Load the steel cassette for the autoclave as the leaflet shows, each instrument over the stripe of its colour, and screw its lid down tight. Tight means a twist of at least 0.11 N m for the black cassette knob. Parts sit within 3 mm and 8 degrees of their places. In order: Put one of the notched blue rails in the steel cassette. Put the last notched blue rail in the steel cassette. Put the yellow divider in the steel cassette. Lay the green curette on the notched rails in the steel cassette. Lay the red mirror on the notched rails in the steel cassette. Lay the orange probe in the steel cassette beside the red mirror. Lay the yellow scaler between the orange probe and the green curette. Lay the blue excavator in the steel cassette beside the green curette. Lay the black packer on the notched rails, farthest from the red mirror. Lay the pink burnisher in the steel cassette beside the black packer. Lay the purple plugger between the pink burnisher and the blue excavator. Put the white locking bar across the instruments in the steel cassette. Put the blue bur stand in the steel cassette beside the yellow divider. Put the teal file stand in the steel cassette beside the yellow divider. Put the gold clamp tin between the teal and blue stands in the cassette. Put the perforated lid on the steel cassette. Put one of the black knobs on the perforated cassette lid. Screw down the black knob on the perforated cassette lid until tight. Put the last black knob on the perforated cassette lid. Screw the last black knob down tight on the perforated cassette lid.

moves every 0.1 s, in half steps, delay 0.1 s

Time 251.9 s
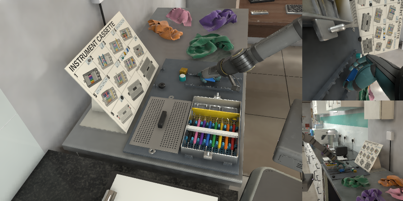C542 R544655448514585551404499528035t511515604i518558605m503566606e625570401

hold
Rt501511498m501490497
hold
Rt500507499m501493498
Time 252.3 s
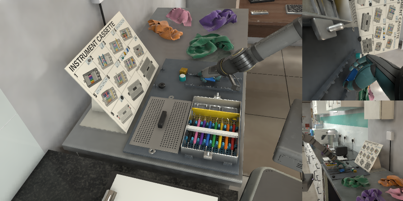C542 R544655448514585551404499528035t512515604i518559605m503566606e625570401

Rt499502500m500499500
R500500500t499499500i500501500m500501500
Rt499499500i500502500m500502500
Rt500498500i500503500m500502500
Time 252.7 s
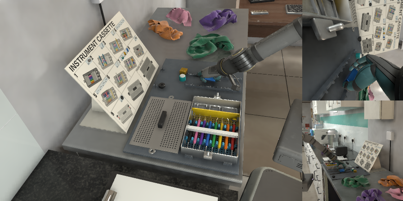C542 R544655448514585551404499528037t512513605i517559605m503567606e625570401

Rt500498500i500503500m500502500
Rt500494500i500510500m500506500
Rt501491500i500513500m500508500
Rt501493500m500506500
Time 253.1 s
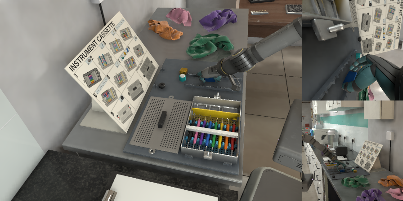C542 R544655448514585551404499528047t511510605i518566605m503572606e625570401

Rm500502500
hold
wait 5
R501498502497500500500
R501496502491500502500
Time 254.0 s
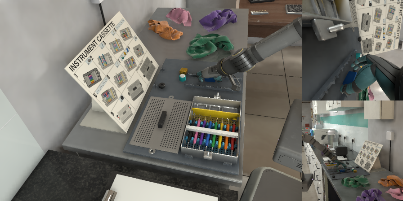C542 R544655448514585551404499528058t512504605i518574605m503575606e625570401

R500496503483500504500
R501496504474500506500
R501494504468500509500
R501492504465500511500
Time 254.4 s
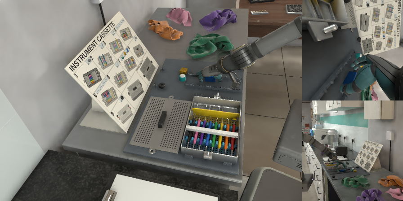C542 R544654448513589544404500528058t512504605i518574605m503575606e626569401

R500492506464500513500
R499492508462500511500
R499494508462500511500
R500494506462500511500
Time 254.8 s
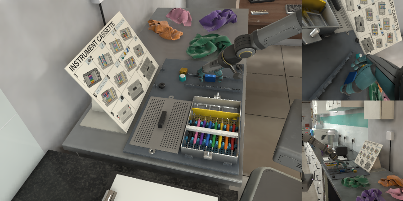C542 R544654448507597524404500528058t512504605i518574605m503575606e628569402

R498496504464500513500
R498494504469500510500
R498496504478500508500
hold
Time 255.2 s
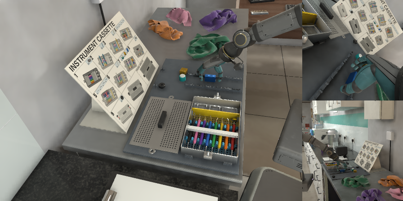C542 R544653449501600504404500528058t512504605i518574605m503575606e627569404

R498498501494500502500
hold
hold
hold
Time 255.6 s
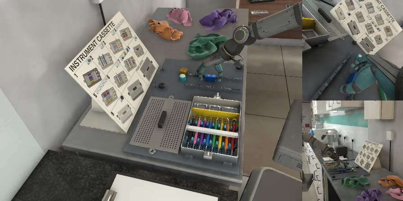C542 R544653449499600498404499528058t512504605i518574605m503575606e627570404

R501496504491500502500
R504492507483500504500
R505484512471500509500
R506480516462500511500
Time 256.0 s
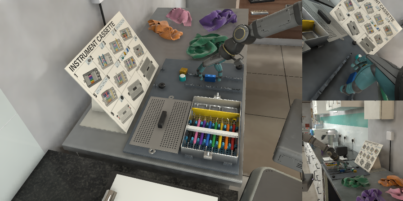C542 R544652449498600494404500528058t512504605i518574605m503575606e626570405

R504482517456500514500
R506488519455500515500
R504492517455500515500
R504494517455500515500
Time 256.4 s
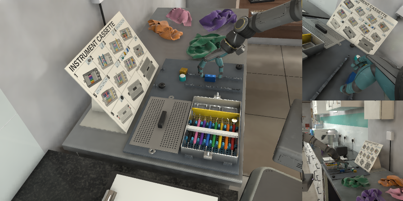C542 R545650451491595471404500529058t512504605i518574605m503575606e624571409

R504496517454500513500
R504496517456500514500
R503496516462500511500
R502496512471500509500
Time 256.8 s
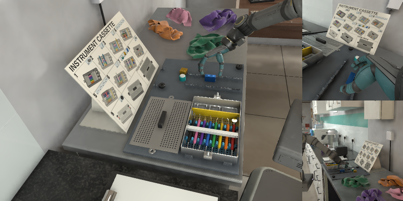C542 R545649453484584447404500529058t512504605i518574605m503575606e619574416

R501498507
hold
hold
R500500500498500501500
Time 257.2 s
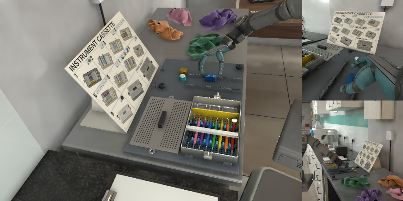C542 R546648454481576437404500529058t512504605i518574605m503575606e617576420

hold
hold
hold
Ri500501500m500499499
Rt500496500i499505501m500487496
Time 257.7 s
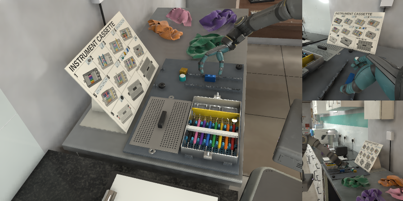C542 R546648454481575437404499529058t512504605i518574605m503575606e617576420

Rt500491500i497510500m501470483
Rt500488499i496512499m501466468
Rt500489498i496509498m501475465
hold
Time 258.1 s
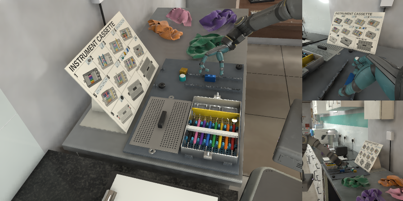C542 R546648454481575437404499529057t512496605i515584605m504547589e617576420

Rm500497490
Rm501499495
Rm501500496
hold
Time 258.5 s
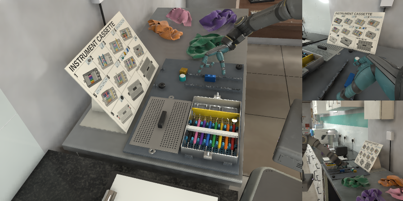C542 R546648454481575437404499529060t512490603i513587604m505536566e617576420

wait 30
Rt500505502i500498501
R500504503t500513502i500493501
R498508501t500516502i500488501
R498512501t500512500i500488500
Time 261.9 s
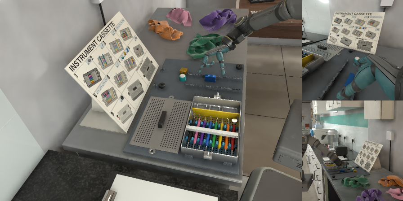C542 R546648454481575437404499529054t512494604i513585605m505537562e617576420

R500514500t500501500i500497500m500500499
R500516500i500501500m499500500
R500514500t501500500i500501500
R498514501t500507500i500494500
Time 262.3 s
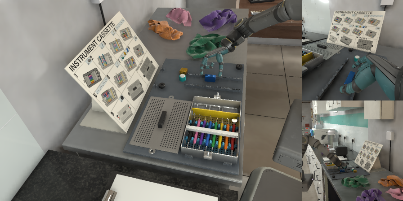C542 R545650454481575437404499528042t512502605i513576606m505537562e616576421

R498512501t501511500i501490500m501500498
R500514503t500498500i500501500m501500500
R501514502t500497500i500501500
R501512502t500497499i500503499m500500501
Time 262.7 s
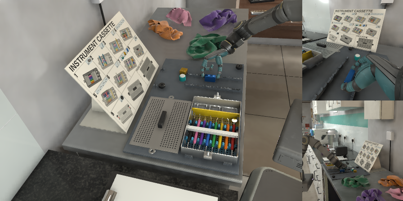C542 R545653454481575437404499528031t513509605i513569606m505537561e615577422

hold
hold
hold
hold
Rt500506500i500494500
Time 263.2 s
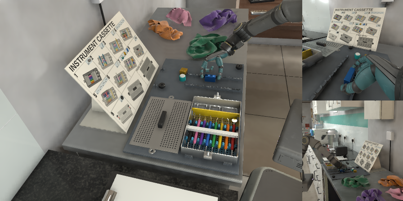C542 R545654454481575437404499529036t513506604i513572605m505537562e615577423

hold
Rt500506500i500494500
Rt500504500i500495500
Rt500504500
Rt500501500i500499500
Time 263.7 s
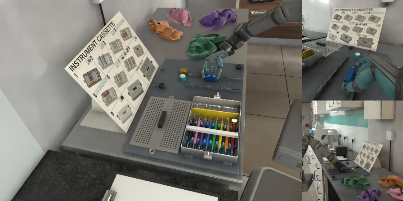C542 R545654454481575437404499529027t513512604i513566605m505537562e615577423

Rt500505500i500495500m500500499
Rt500509499i500491499m500500497
hold
Rt500510499i501490499m500500497
Rm500500497
hold
Rm500500497
hold
R500500500502500499500
R499498498510500497500m500500498
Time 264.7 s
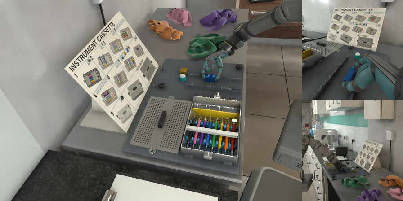C542 R545654454481575437404499529025t513513604i513565605m505537556e615577422

R498496494523500493500
R498494488533500490500
R497494487538500489500m500501498
R497494487539500488500
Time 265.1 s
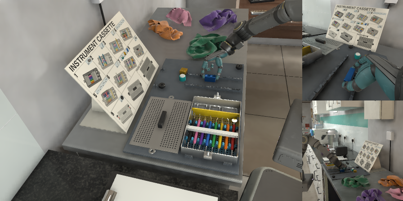C542 R545654454483582445404499529025t513513604i513565605m505537554e617575419

R497496487539500488500
R497496487539500488500
R497498487541500489500
R497498490541500489500
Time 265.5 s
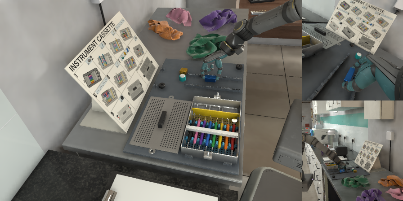C542 R545654452489593466404500528026t513513604i513565605m505538552e621572412

R495498488539500488500
R495500488539500488500
R497500487539500488500
R498502488541500489500
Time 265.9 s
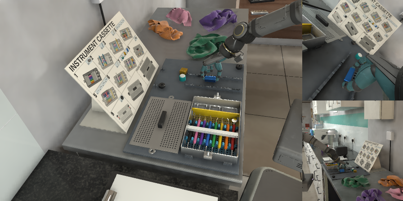C542 R544654450496599488404500528026t512513604i513565605m505538552e625570406

R497502490541500489500
R497504490541500489500
R495504488539498488500
R495504488539498488500
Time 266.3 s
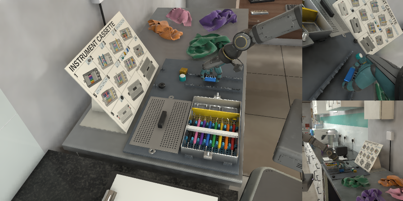C542 R544654449503599512404500529026t512513604i513565605m505538552e627569403

R495504491538500489500
R496504493541500489500
R495506494539500490500
R496504495532500494500
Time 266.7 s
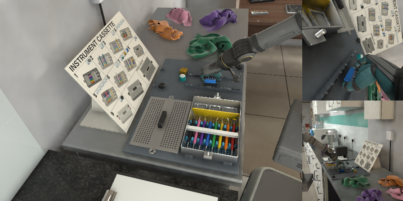C542 R544655447510594534404500528026t512513604i513565605m505538552e627569401

hold
hold
hold
hold
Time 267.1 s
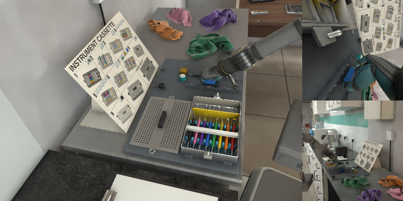C542 R544655447513588546404499528026t512513604i513565605m505538552e625570400

Rt501508499i500492499
Rt500503500i500497500
Rt500499500i500501500
Rt500499500
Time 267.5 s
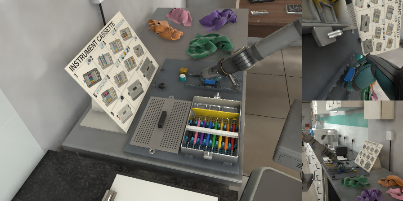C542 R544655447513588546404499528026t513513605i512565605m505538552e625570400

Rt500498500i500502500
Rt500498500i500502500
Rt500495500i500504500m500500501
Ri500505500m500499504
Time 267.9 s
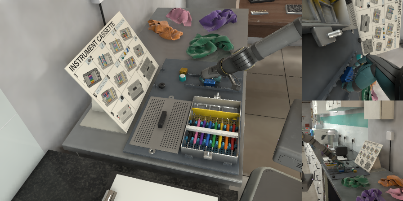C542 R544655447513588546404499528030t513510605i513568605m505538552e625570400

Rm500498506
Ri500502500m500499506
Rm500500505
Rm500501504
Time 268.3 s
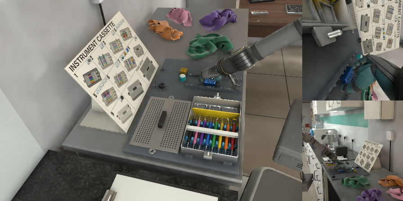C542 R544655447513588546404499528035t512507605i513572605m505536559e625570400

hold
R498498501m500500502
hold
R500498503493500501500
R503498503485500505500
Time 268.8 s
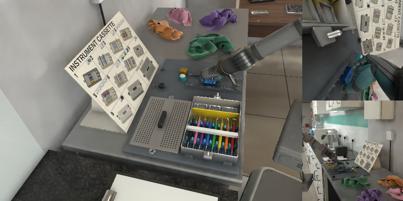C542 R543655447513588546404499528035t512506605i513572605m505536562e625570400

R502498506474500506500
R504496507465500509500
R502496509462500511500
R503496510461500512500
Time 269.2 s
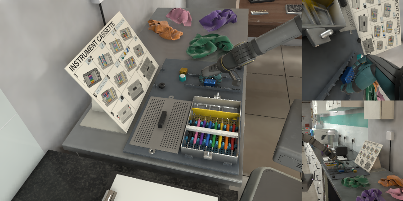C542 R544655447510593535404500528035t512506605i513572605m505536562e626569401

R503496510459500514500
R502496512459500514500
R499496508464500513500
R498498504469498510500
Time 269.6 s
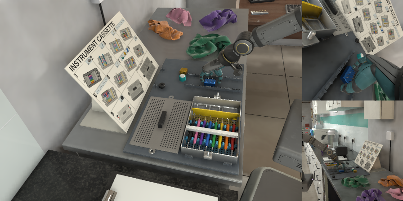C542 R545655448504599512404500529035t512506605i513572605m505536562e627569403

R497498503480498507500
hold
hold
hold
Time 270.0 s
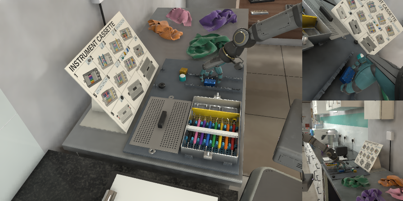C542 R544655448499600499404500528035t512506605i513572605m505536562e626570404

hold
R500500500
R500502500
R500504500500502500500
R500504500
R500504500
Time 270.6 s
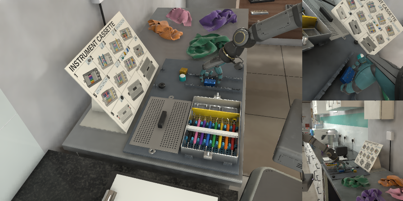C542 R544655448499600498404499528035t512506605i513572605m505536562e626570404

R500504500
R500506500500502500500
hold
hold
